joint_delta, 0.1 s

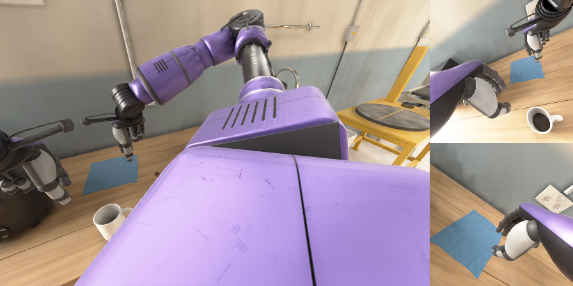R joints -18 116 11 126 60 -63 104, 665 -621 941, 6 6 -100, 73 -68 0, 52, tips 27 43 218, 41 121 220, 11 121 219, -17 70 115, -37 68 104. L joints 101 -5 -85 94 62 -77 74, 622 -306 1032, -4 -9 -99, -87 49 -1, 52, tips 26 -43 217, 41 -121 220, 11 -121 219, -17 -70 115, -37 -68 104. Torso joints 399. Camera 85 -86 1453, 22 -80 -56, -96 -28 1

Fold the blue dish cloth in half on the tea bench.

R492520489508486512549500t500500500i500500500m500500500r500500500l501500500 L500500500501500500501499t500500500i500500500m500500500r500500500l500500500
